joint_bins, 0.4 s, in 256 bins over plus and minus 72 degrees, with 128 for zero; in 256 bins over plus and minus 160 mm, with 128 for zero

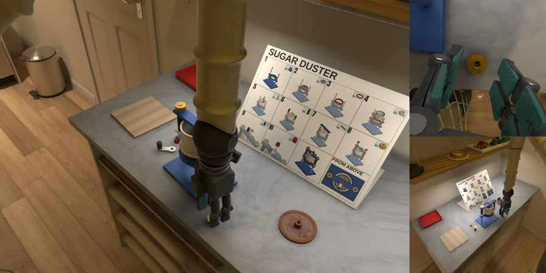R joints 137 30 -30 132 -25 2 23, 401 -518 52, 0 0 -100, -63 -77 0, 44. Torso joints 774. Base. Camera -46 -654 680, 72 25 -65, 33 -94 0

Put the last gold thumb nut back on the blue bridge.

123 129 130 126 129 131 128 101 128 128 128 128
